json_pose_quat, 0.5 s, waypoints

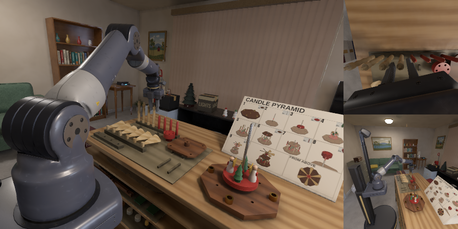R 666 279 1014, 17 4 -98, 26 -97 0, 31. Base. Camera -52 -377 1287, 77 57 -30, 61 -79 7
{"arm": {"position": [0.666, 0.279, 1.014], "rotation": [0.009, -0.988, -0.131, -0.086], "gripper": 0.031}, "base": [0.000, 0.000, 0.000]}

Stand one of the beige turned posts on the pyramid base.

{"arm": {"rotation": [0.012, -0.987, -0.131, -0.089], "gripper": 0.011}}
